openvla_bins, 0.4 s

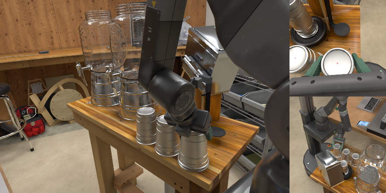R 153 108 575, 42 52 75, 81 15 -56, 74. Camera 410, -6 -94 -35

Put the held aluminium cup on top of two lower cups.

127 124 126 128 128 128 164
